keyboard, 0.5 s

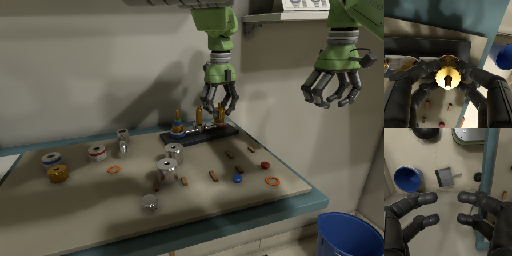R 339 198 559, 0 100 0, -97 0 -24, 26, tips 19 -21 131, 18 21 131, -18 21 130, -18 -21 130. L 80 251 695, 0 100 0, 90 0 44, 23, tips 19 20 147, 18 -20 146, -18 -19 146, -18 19 146. Base. Camera 336, -1 41 91, 100 3 0

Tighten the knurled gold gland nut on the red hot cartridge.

L> a1 f1 e27 x20 thumb 0 -13 -5 index 0 18 -6 middle 0 18 -6 ring 0 -18 -7
